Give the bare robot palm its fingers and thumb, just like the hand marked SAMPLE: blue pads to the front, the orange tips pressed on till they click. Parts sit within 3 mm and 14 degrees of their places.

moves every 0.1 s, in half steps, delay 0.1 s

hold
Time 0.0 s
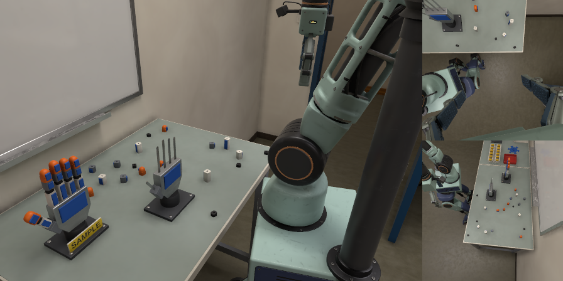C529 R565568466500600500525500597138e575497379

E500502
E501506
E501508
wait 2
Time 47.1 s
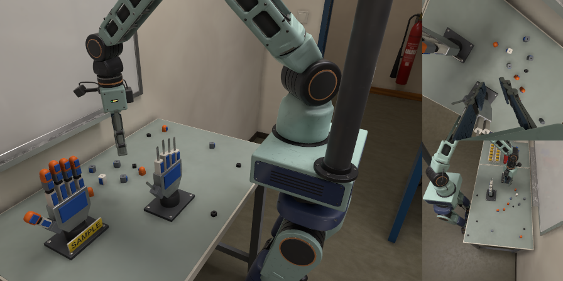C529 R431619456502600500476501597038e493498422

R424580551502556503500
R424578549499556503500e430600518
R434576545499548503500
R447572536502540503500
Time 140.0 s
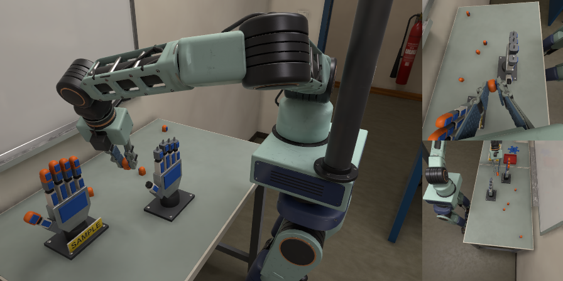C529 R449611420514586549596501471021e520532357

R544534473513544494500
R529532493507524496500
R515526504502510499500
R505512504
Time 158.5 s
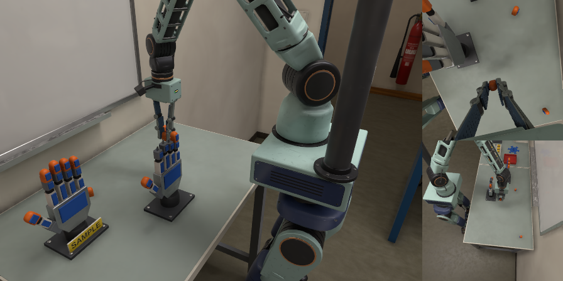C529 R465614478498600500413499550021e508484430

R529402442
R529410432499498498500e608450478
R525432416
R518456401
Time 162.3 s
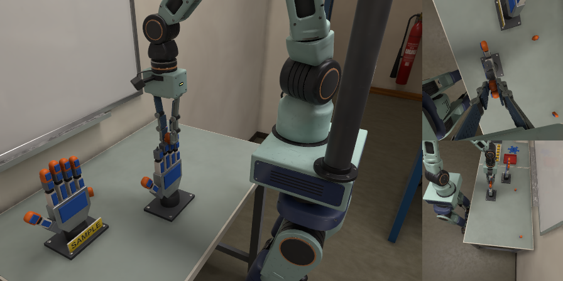C529 R471602445500600499413500549021e531473421

hold
R500500500500500500517
hold
hold
hold
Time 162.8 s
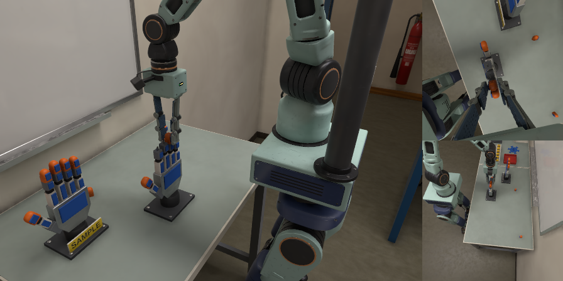C529 R471602445500600499413500549038e531473421

R502492499
R500474500501500502500
R488456501
R462448504
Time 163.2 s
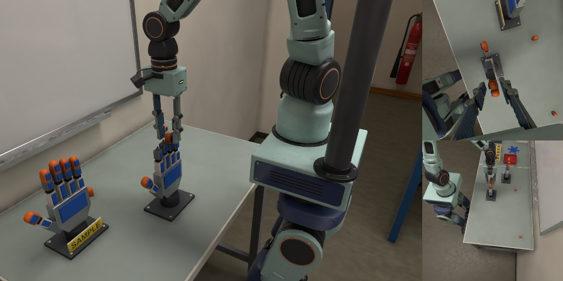C529 R471598445499600500413500549038e535472423

R430462506500502500500
R405498509499508498500
R390534511499514498500e381556452
R392562512500522500500e377570460
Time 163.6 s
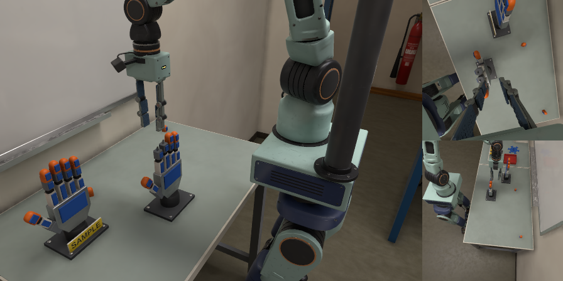C529 R454593446500600500415500552038e519479417

R402578513501530502500e386576473
R411586514501532502500e397580487
R412592513499534503500e405586494
R412594513499534503500
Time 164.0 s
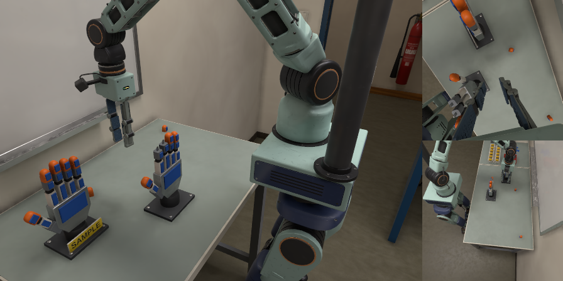C529 R436608449501600500425501567038e501492413

R412592513501534504500
R412592513502536503500
R417590512502534503500
R427584510499530503500
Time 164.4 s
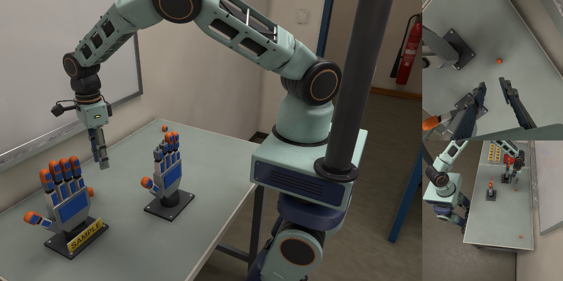C529 R414630452502600500448501585038e479519416

R443574509499522503500e462584518
R470556506501512504500e477556506
R488538501
R497516502501502504500
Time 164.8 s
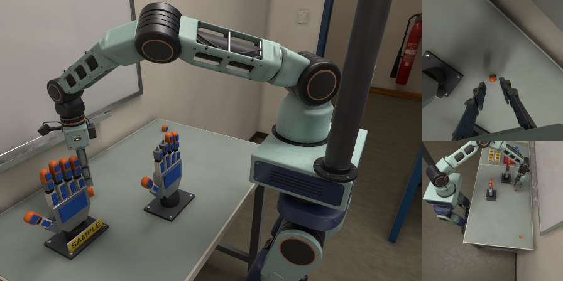C529 R405644453501600500459500591038e473533418

hold
hold
hold
R499510498500502500500
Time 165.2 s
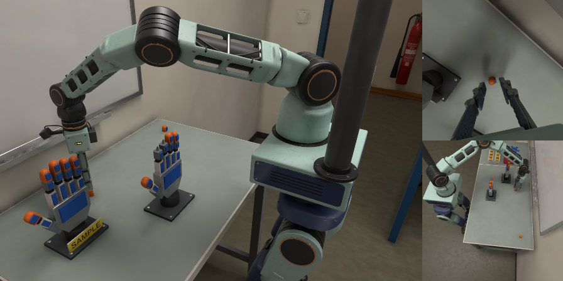C529 R405646453500600500460500592038e473533418

R499522498
R500534500500502500500
R500538500
R502532499
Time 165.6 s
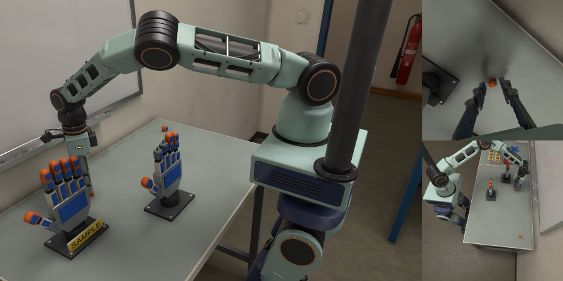C529 R404651453500600500461500592038e472537419

R500524500
hold
R500504500
hold
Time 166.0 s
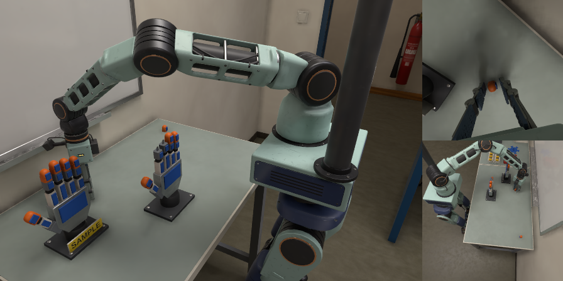C529 R404655453500600500461500592038e471539419

hold
R502500499500500500462
hold
R500500500
hold
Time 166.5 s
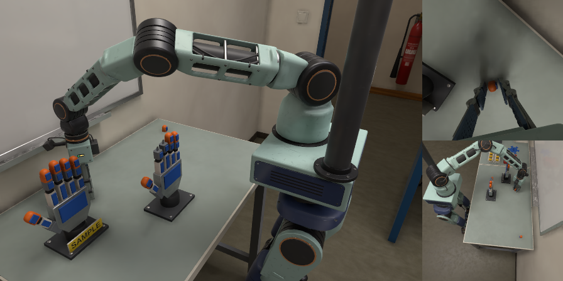C529 R405655453500600500461500592023e471539419

hold
hold
R500490500
R500472500500502500500
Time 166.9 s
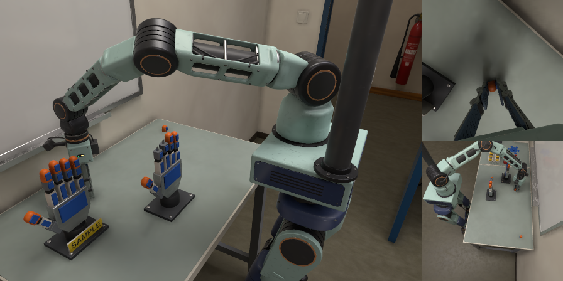C529 R404655453500600500461500592021e471538419

R511452498500514500500
R529436493500534500500
R547428490500554500500e531436457
R559428487501566497500e537438451
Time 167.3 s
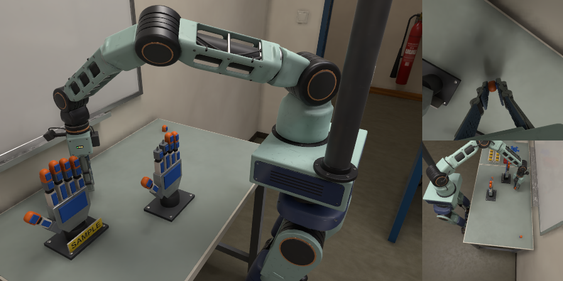C529 R408644452499600500478500597021e476527414

R563430486501574497500e541438450
R563430486499576498500e544442454
R565432485499576498500
R565434485501576497500
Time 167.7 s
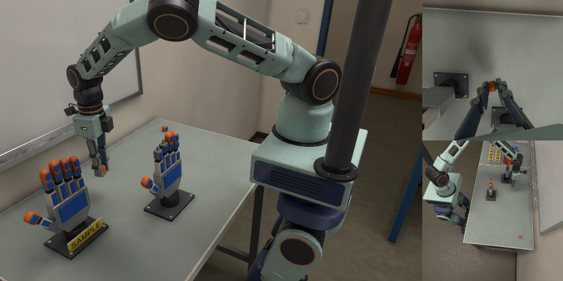C529 R422629449498600500532501595021e486513404

R566432487501578497500
R563430486501576497500e554460459
R563432486501574497500e554468459
R563434486501574497500e557468459
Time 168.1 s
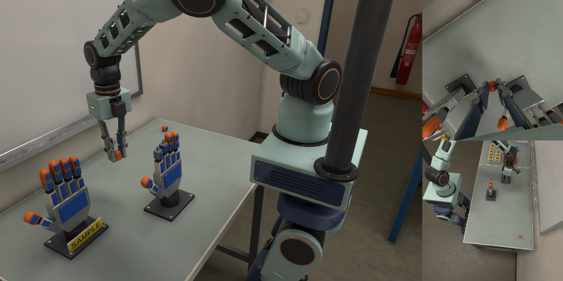C529 R436614446499600500578501562021e499503395

R565432485499576498500e561470462
R563432486499576498500e561474462
R565436485501576497500e561482462
R568442486501576497500e559488458
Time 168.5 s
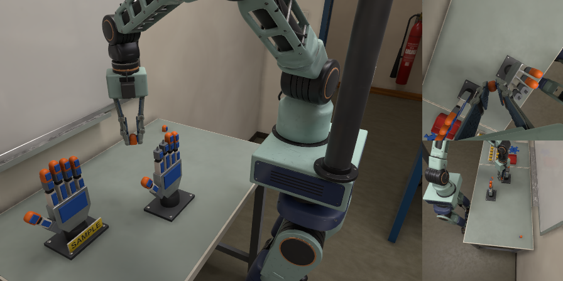C529 R450599443499600500599501510021e513496387

R568456486501572497500e556498458
R568476486501566497500e546508457
R555498489501550497500e532514464
R533518492501530497500e510514476
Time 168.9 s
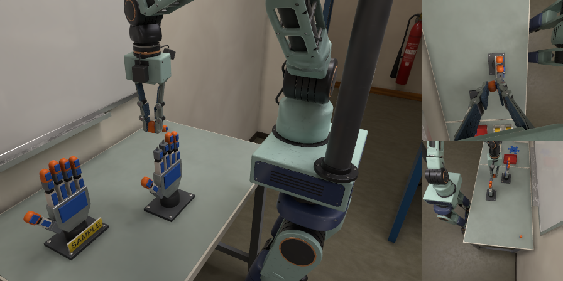C529 R465591440499600500591501460021e524497378

R513524498e495512489
R503514501500504500500
hold
R500498500500500500500
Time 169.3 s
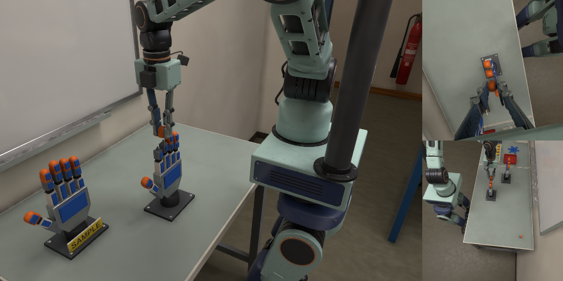C529 R468595439500600500587500451021e524498376

hold
hold
R500502500
R500508500
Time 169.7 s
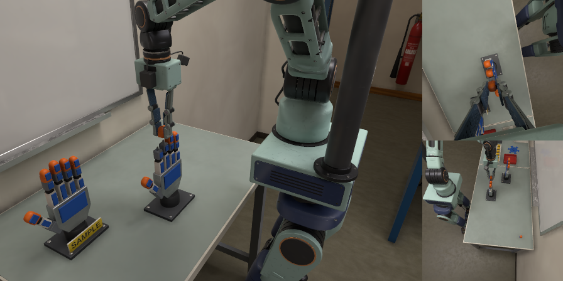C529 R468595439500600500587500451021e524498376

R499510503
R499512503
R500512500
R502512499
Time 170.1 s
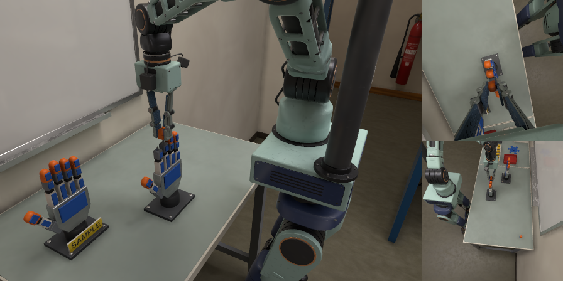C529 R468597439500600500587500451021e522499377

R500510500
R500510500
R500512500
R500512500
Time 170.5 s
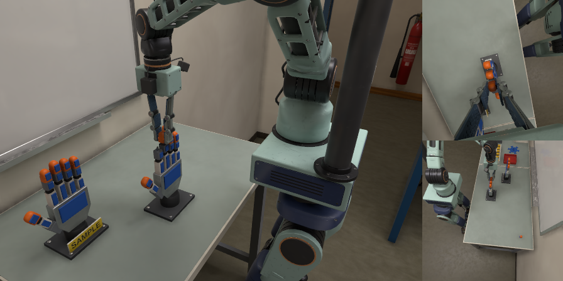C529 R468599439500600500587500451021e521499377

R500510500
R500512500
R500516500
R498500501
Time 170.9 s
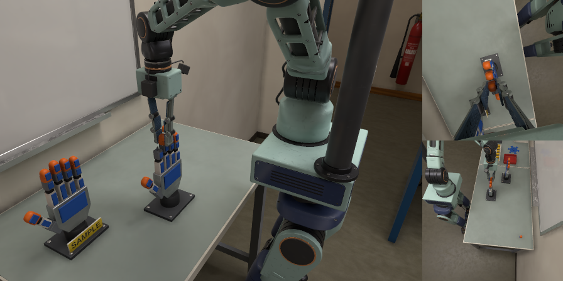C529 R468600439500600500587500452021e521499377

hold
hold
hold
hold
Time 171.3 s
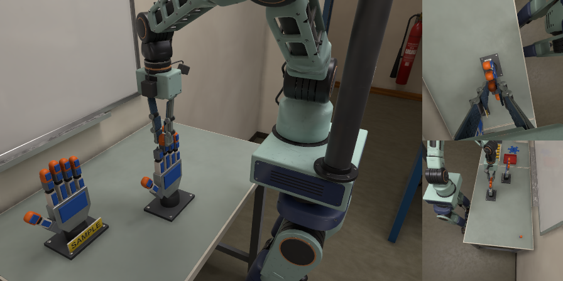C529 R468601439500600499587500452021e521499377

hold
R500496500
hold
R500494500
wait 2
R500500500500500500500
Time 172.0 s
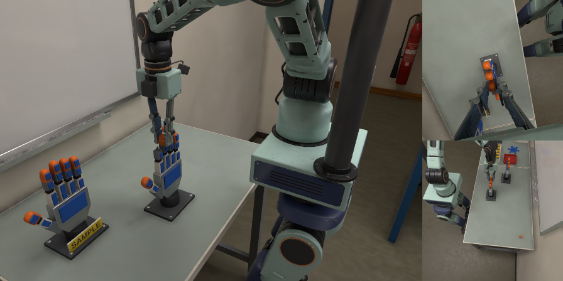C529 R468601439500600500587500452021e521499377

hold
hold
hold
R500500500500500500517
hold
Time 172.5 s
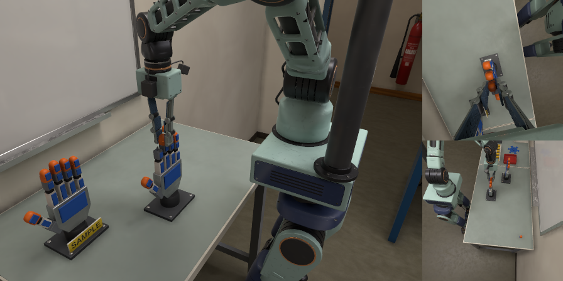C529 R468601439500600499588500452021e521499377

hold
hold
R502492499
R500474500
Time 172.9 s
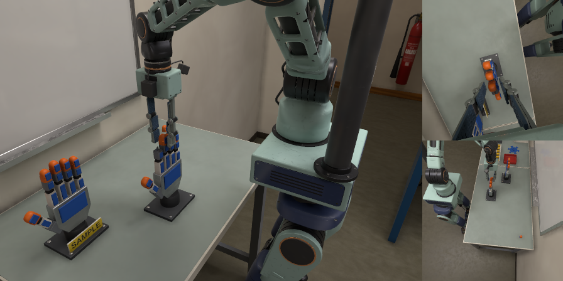C529 R468601439500600499588500452038e521499377

R499458510
R503454534502498499500
R505464564
R505492593502496499500
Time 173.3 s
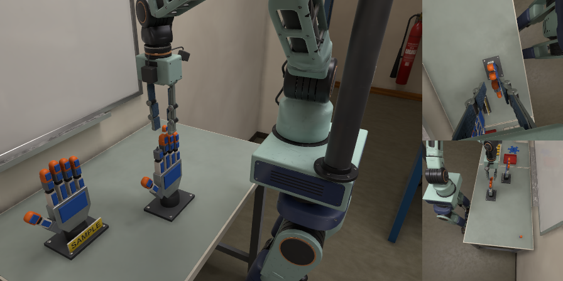C529 R468592444500600500588500452038e523496379

R502516614e430494568
R497530618502496499500e420504575
R492538617502494499500e418512582
R485546614e420522585
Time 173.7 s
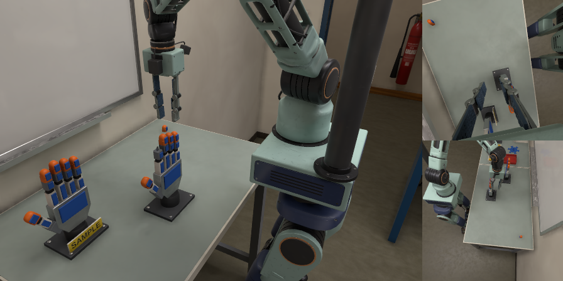C529 R468597472502600501590499456038e505495398

R481550609503496501500e424530585
R480552607e429538584
R479552608504496502500e435544587
R478552611e442550589
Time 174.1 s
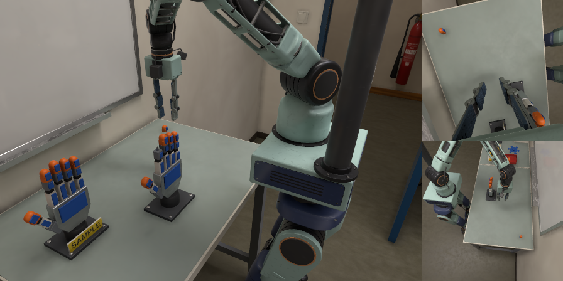C529 R464608495502600501591499458038e489504418

R477552609503496501500
R477554609503496501500
R478554607504496502500
R477554609
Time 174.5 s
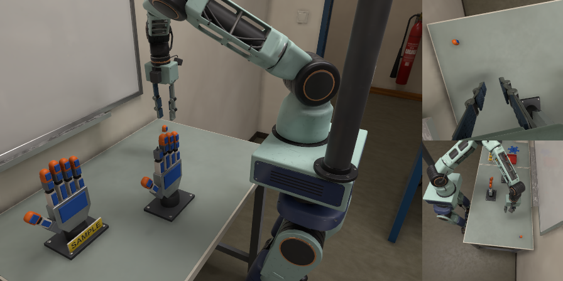C529 R459619519503600502592498460038e479516439

R478552607504496502500e479568594
R477554609e487574595
R476554608504496502500e498572598
R478552607e508576601
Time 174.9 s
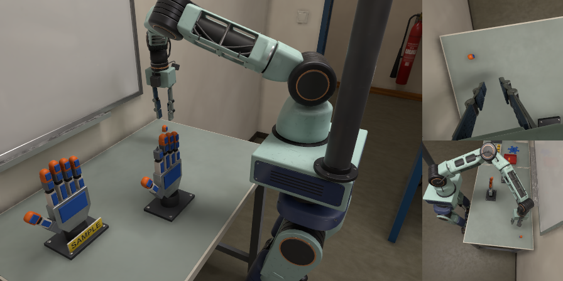C529 R455630543503600503593498463038e476531461

R478552604502496503500e518580599
R479554591502496503500
R483550572
R490544538
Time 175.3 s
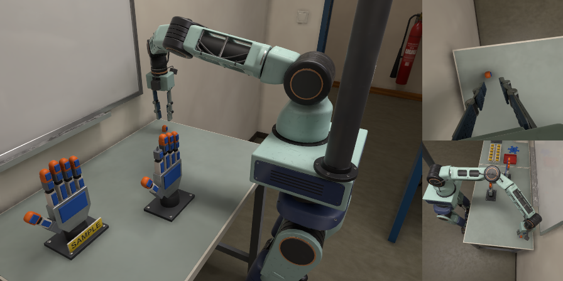C529 R452641563503600504594498465038e482548482

R493534512
R493518500
hold
R500500500
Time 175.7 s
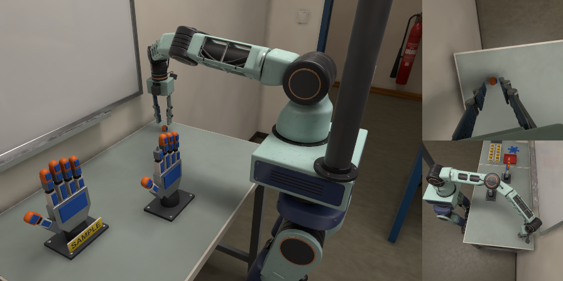C529 R451646565502600504594500465038e483552484

hold
R499506498
R501524497
R502538499502502499500
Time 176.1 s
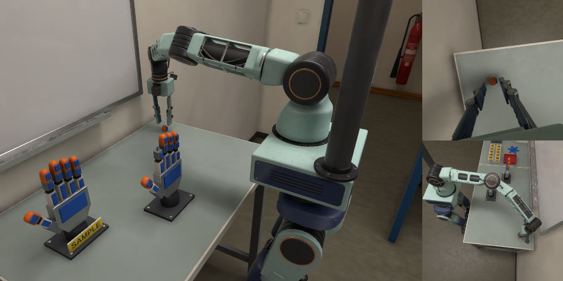C529 R451648564502600505594500465038e483553484

R503542501
R501534502
R501518502
hold
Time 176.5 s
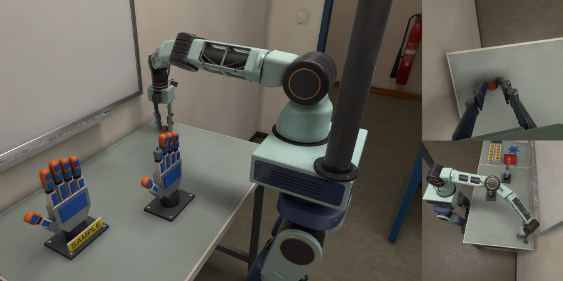C529 R451655565502600505593500464038e483557485

hold
hold
R500500500500500500462
hold
hold
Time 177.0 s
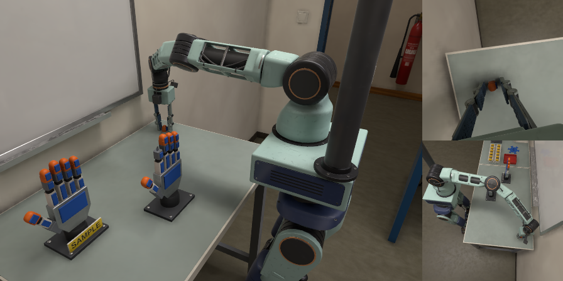C529 R451655564502600505593500464034e483557484

hold
hold
hold
R500492500
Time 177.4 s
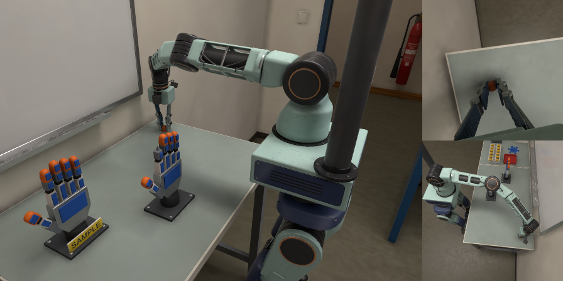C529 R451655565502600505593500464021e483557485

R499476498
R499458484
R503444455
R506436423500502500500e463424416
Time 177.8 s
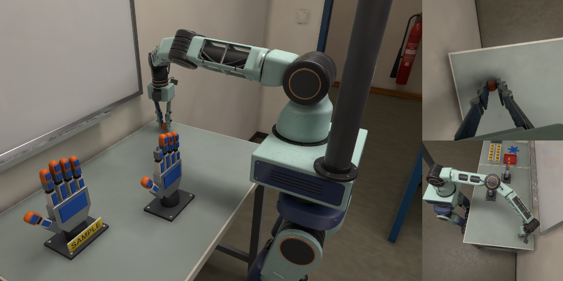C529 R451649562502600505593500464021e480548479

R509438402499504498500e466424395
R511442391
R509444388498502497500
R511442387498504497500
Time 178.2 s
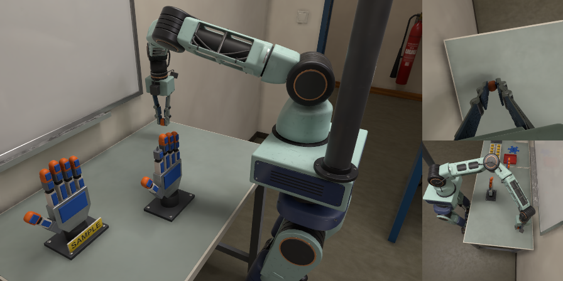C529 R453635541501600506593501462021e475530455

R512444388e505440396
R511442387499504498500
R510442385499504498500
R511442387
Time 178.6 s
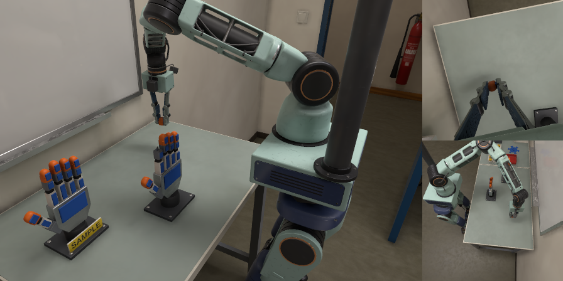C529 R456623517501600506592502460021e479516432

R510444390498504497500e540450401
R509442388e545456402
R511442387499504498500e555458403
R511442387499504498500e564460409
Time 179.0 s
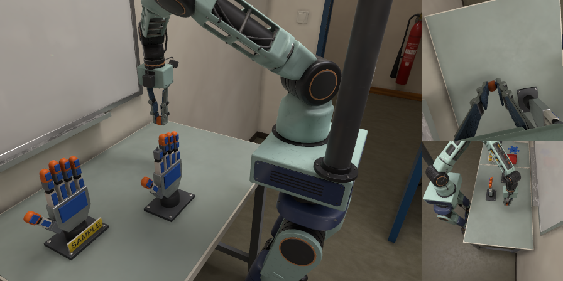C529 R458610492501600506591501458021e490505411

R510444390e569466415
R509444391499502498500e571472419
R510446390499504498500
R511448387499504498500
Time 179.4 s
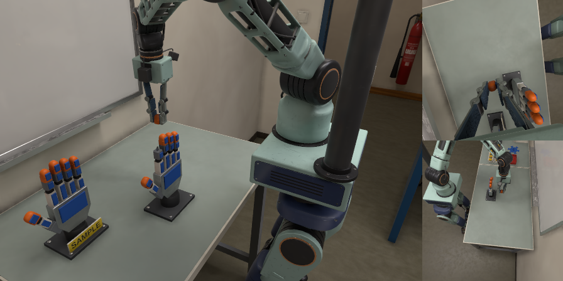C529 R460598468501600506590501456021e506498392

R511456384499504498500
R511472384499504498500e574504434
R512498393499504498500e560516438
R511518413499504498500
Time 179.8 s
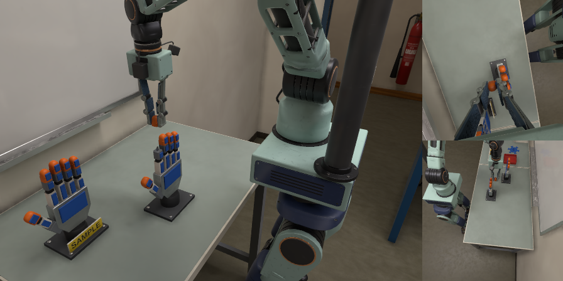C529 R463591443502600505588501453021e523498377

R508528451
R502528482
R498516497
hold
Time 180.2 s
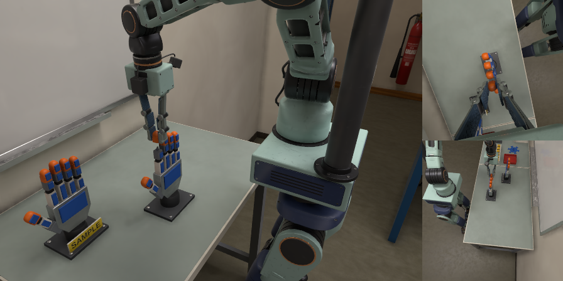C529 R465596434503600505588500452021e525500374

hold
hold
R500504500
R500508500
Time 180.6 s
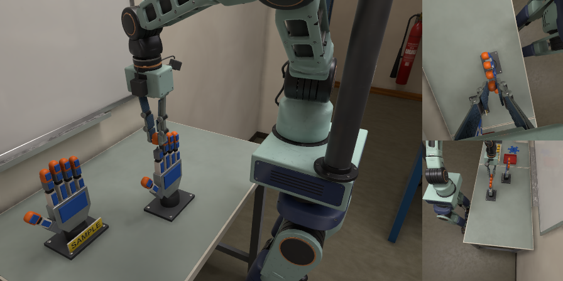C529 R464597433502600505588500452021e525500374

R501510502
R501512502
R500512500
R502510499
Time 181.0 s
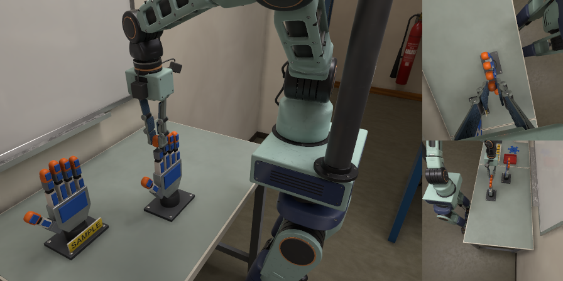C529 R465599434502600505588500452021e524500374

R502510499
R500512500
R500512500
R500512500
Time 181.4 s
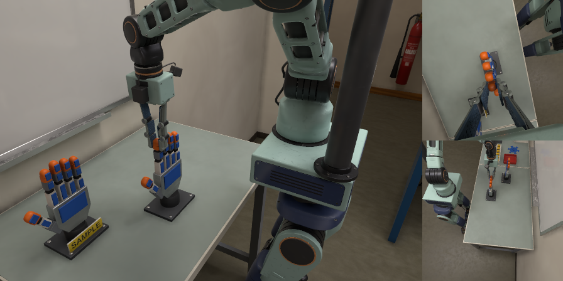C529 R465602434502600505588500452021e523501374

R500512500
R500514500
R500518500
R500500500
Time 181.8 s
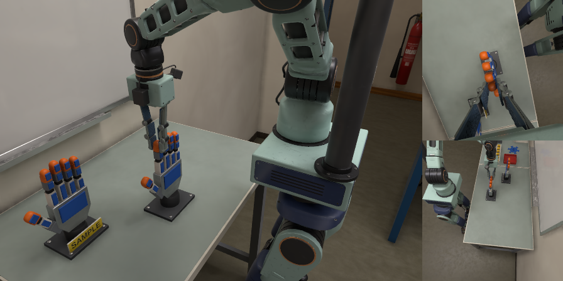C529 R465602434502600505588501452021e523501374

hold
hold
hold
hold
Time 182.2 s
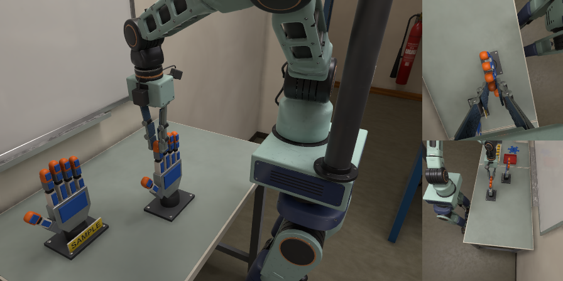C529 R465602434502600505588500452021e523501374

hold
R500496500
hold
R500494500
hold
hold
R500500500
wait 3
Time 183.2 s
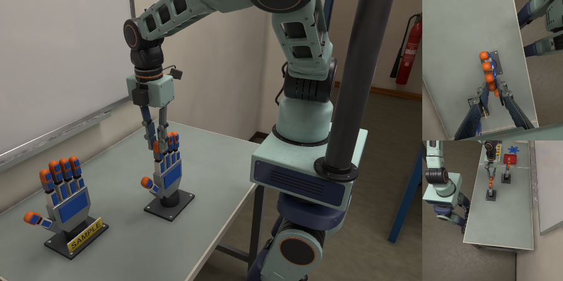C529 R465602434502600505588500452021e523501374

R500500500500500500517
hold
hold
hold
